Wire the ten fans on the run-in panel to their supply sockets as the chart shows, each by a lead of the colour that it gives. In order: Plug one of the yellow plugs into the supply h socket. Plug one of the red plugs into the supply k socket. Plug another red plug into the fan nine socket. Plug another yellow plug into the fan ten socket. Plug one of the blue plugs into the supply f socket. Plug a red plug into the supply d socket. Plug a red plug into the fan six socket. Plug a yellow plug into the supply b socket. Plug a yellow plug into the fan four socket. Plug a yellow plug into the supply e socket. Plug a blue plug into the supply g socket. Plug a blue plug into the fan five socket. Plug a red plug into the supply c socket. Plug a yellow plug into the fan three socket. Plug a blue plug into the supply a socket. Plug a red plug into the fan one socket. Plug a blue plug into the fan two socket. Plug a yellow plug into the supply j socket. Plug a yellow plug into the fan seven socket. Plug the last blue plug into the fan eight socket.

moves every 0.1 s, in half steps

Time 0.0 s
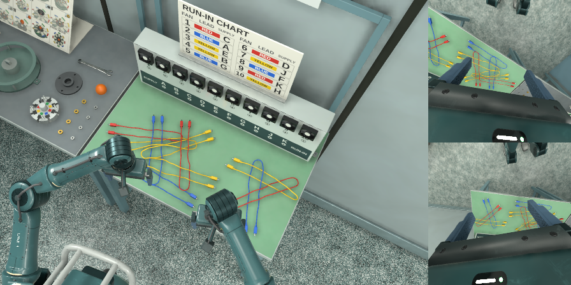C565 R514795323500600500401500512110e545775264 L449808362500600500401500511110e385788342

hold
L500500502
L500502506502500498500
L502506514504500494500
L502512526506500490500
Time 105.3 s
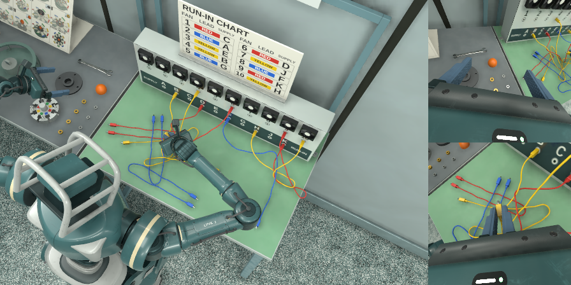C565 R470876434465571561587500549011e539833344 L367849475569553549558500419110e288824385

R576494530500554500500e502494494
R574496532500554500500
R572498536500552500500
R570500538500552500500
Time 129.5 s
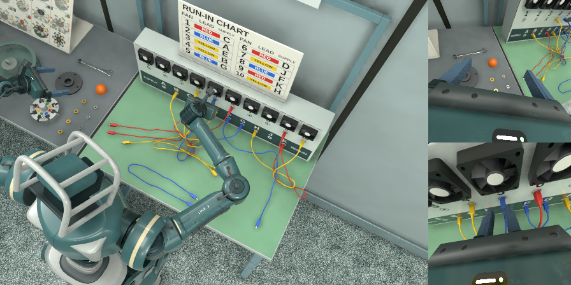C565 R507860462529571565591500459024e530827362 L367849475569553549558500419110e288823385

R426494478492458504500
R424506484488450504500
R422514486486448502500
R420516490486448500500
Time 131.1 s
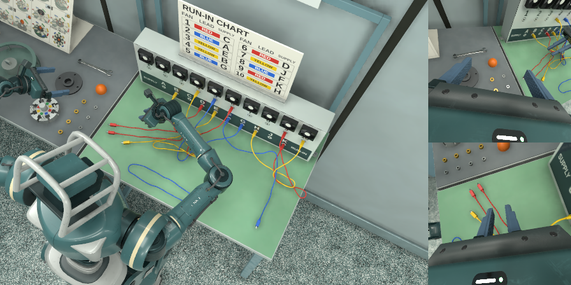C565 R441876454442576529545501589024e516843377 L367849475569553549558500419110e288823385

R432532494506450512500
R438536496504456510500
R446542496502466506500
R462536494500480502500
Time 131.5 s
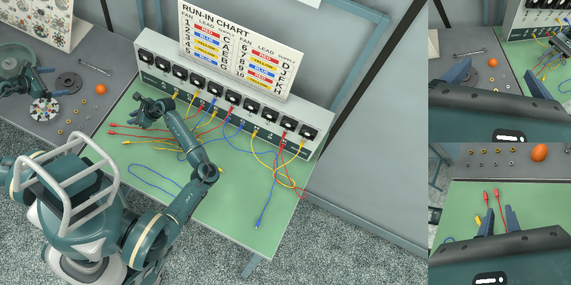C565 R427884453430571510514501599024e504850383 L367849475569553549558500419110e288823385

R482516496500492500500
hold
hold
hold
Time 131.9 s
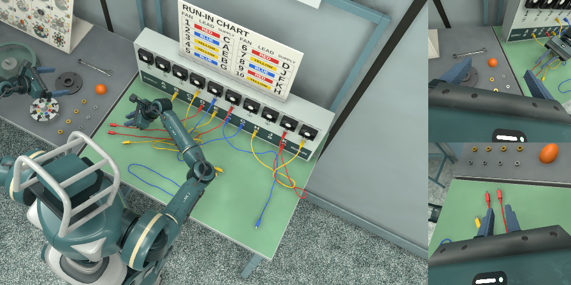C565 R425886452430571507511501599024e502851384 L367849475569553549558500419110e288823385

R476512504
R452526508
R442536508
R448538508
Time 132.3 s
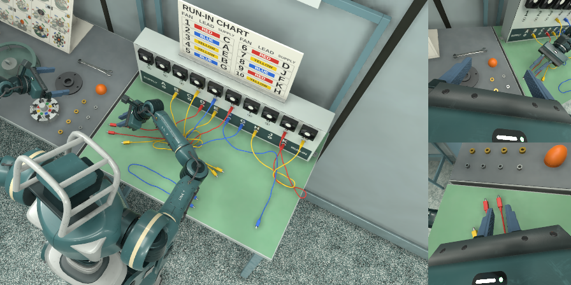C565 R416892454430571507511501599024e496853386 L366849475569553549558500419110e288823385

R458538506502498500500
R468534504
R480524502500500500500
R490516502500500500476
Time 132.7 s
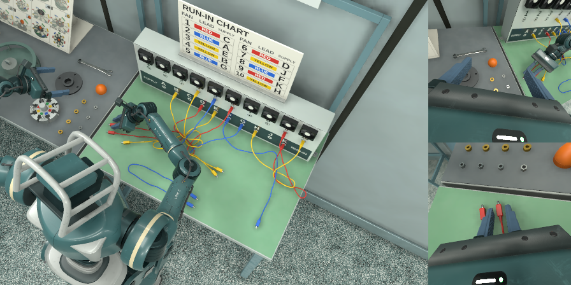C565 R410898455430571507510500600023e489856387 L367849475569553549558500419110e288823385

hold
hold
hold
R502498500
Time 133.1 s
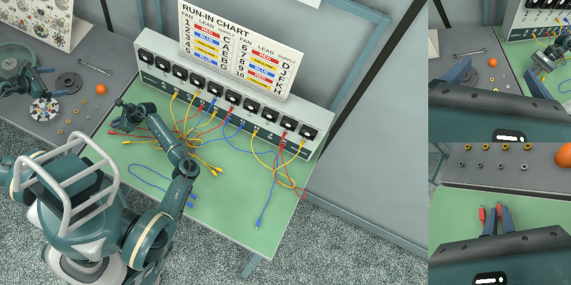C565 R409899455430571507510500600011e489857388 L367849475569553549558500419110e288823385

R504486500
R508468500500502498500
R516446498500508500500
R524430498500516500500
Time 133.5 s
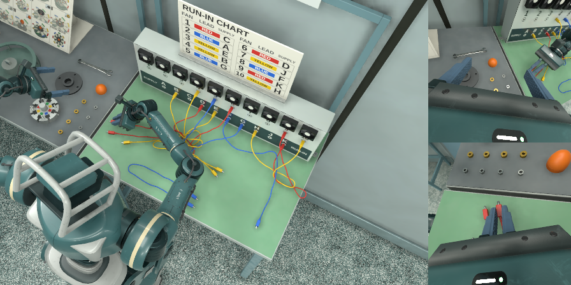C565 R412890455430571510514500599011e492854388 L367849475569553549558500419110e288823385

R534430502500532500500
R540438506500544500500
R546448504500550502500
R548458502498548502500
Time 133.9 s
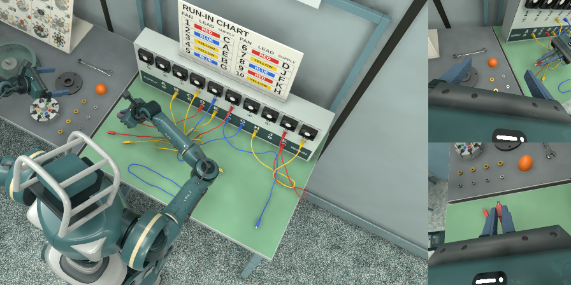C565 R421878455437571532545500589011e505846384 L367849475569553549558500419110e288823385

R544472500498540502500
R536486500500530500500e532474484
R520496502500518500500
R506498500
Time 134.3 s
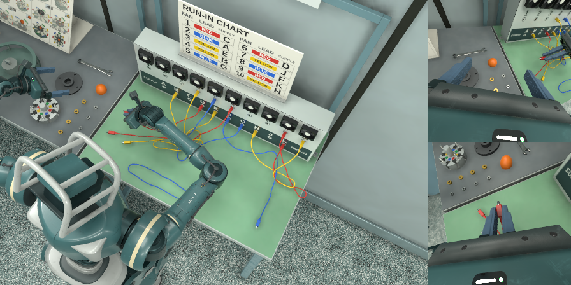C565 R427875456444571543561501579011e512841380 L367849475569553549558500419110e288824385

hold
hold
R510498500500508500500
R524496500500520498500
R544490500500534498500
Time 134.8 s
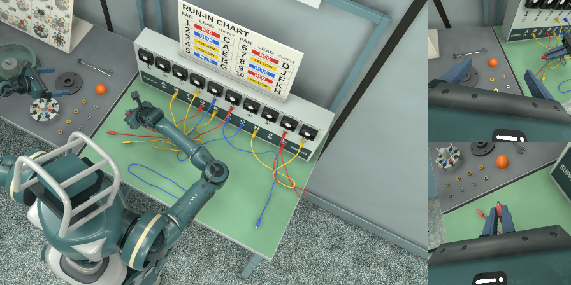C565 R430874456447571546566500575011e514839379 L367849475569553549558500419110e288824385

R560486500500544500500
R570488502500550500500
R574492504500550500500
R572494508500550500500
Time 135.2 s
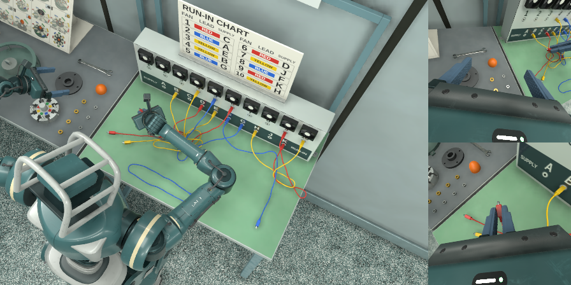C565 R444872456466571562588500548011e520837374 L367849475569553549558500419110e288824385

R572496510500552500500
R570498514500552500500
R572502516500550500500
R572510516500550500500
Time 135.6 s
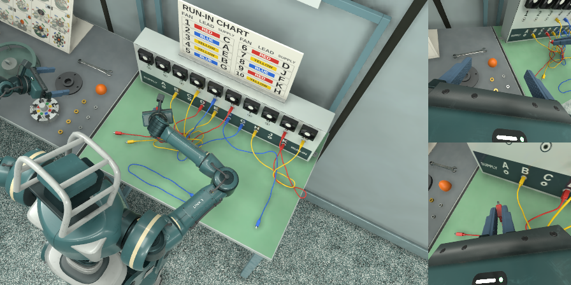C565 R459871459491571570599500512011e522837372 L367849475569553549558500419110e288824385

R568516518500552500500e492502508
R562522524500552500500e482500518
R558528530500550500500e474508524
R556538536500546500500
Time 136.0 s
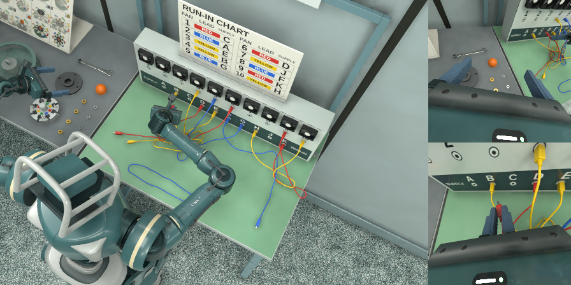C565 R472875463515571569598501478011e519838375 L367849475569553549558500419110e288824385

R552546542500540498500
R542546540500526498500
R530542536500510500500
R520534528
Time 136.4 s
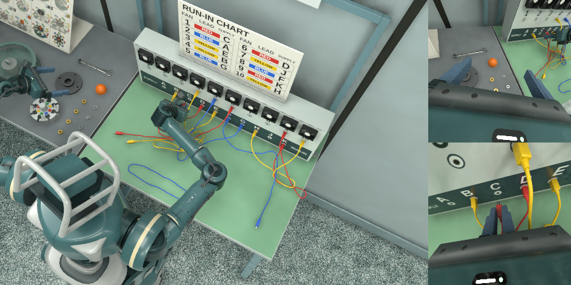C565 R483885473532571563589500455011e512843380 L367849475569553549558500419110e288824385

R510522520500500500500
R504510510
hold
R500500500
hold
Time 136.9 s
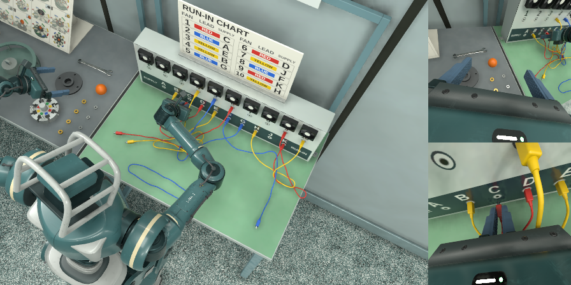C565 R484888476532571563589500455011e511844380 L367849475569553549558500419110e288824385

hold
R502498502
R504496506
R506496512
R508498516
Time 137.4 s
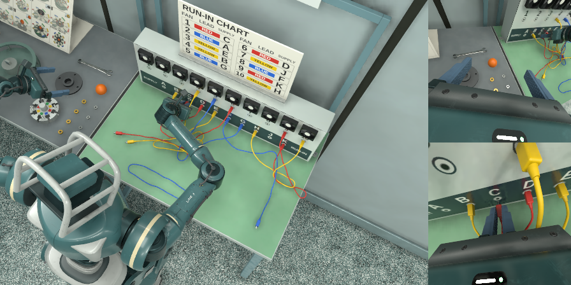C565 R485888477532571563589500455011e511844381 L367849475569553549558500419110e288824385

R510500518
R508500516
R508502516
R508502516
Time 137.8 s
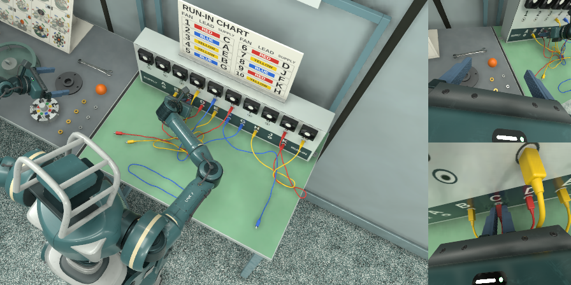C565 R486888479532571562589500454011e509844382 L366849474569553549558500419110e288824385

hold
R504502508502498500500
R502502502
R498500496
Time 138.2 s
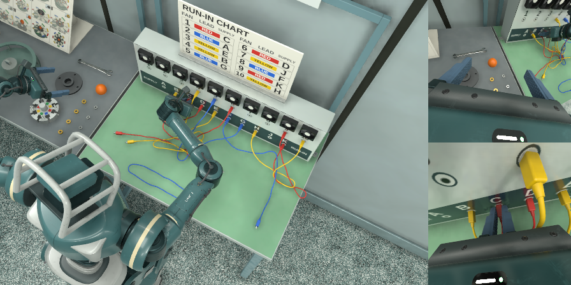C565 R487888480532571563589500455011e509844382 L367849474569553549558500419110e288824385

hold
R498500496
hold
hold
R498500496500500500515
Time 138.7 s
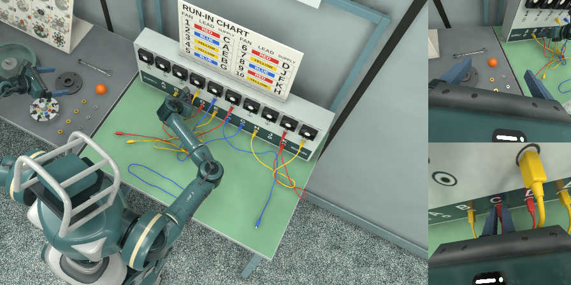C565 R487888480532570563589500455011e510844381 L367849475569553549558500419110e288824385

R498500496500500500513
hold
hold
R498496496
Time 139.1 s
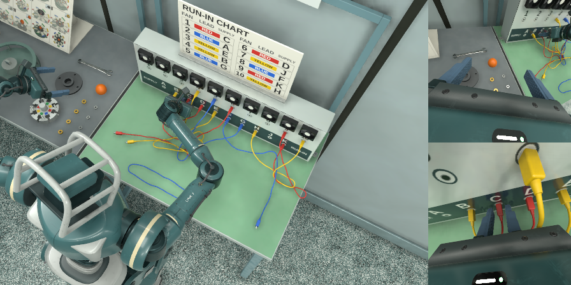C565 R486888479532570564589500455024e510844381 L367849475569553549558500419110e288824385

R494486488
R486474478498494502500
R474468468496480502500
R468470464494466502500
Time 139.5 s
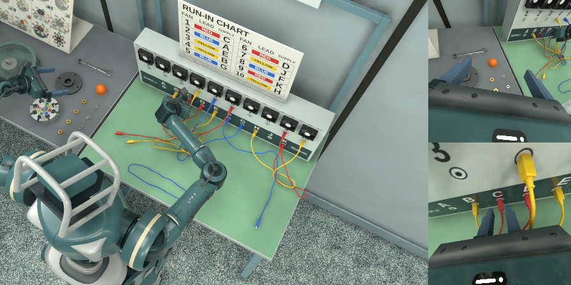C565 R484884476529571564591501458024e513842379 L367849475569553549558500419110e288824385

R468478468492454502500
R470488474490448502500
R470492474488446502500
R470494472486448502500
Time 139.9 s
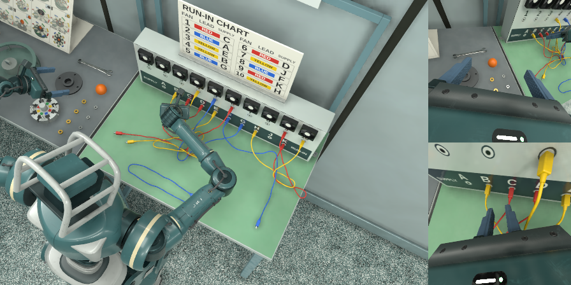C565 R476880468502576564600500496024e521839373 L367849475569553549558500419110e288824385

R470494472486448500500e516482486
R470496472488446498500
R470498470490446498500
R470498470492446498500
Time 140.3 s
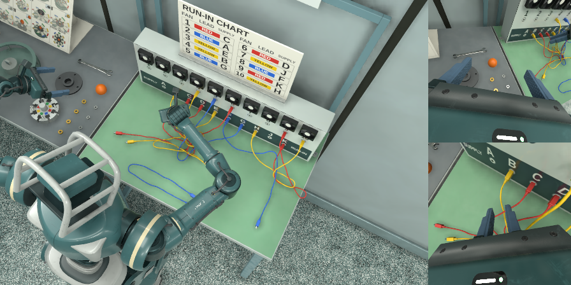C565 R470879462479582554594501535024e524837370 L367849475569553549558500419110e288824385

R468500472494446498500
R466500472498444498500
R466500470502444500500
R470502470504446504500
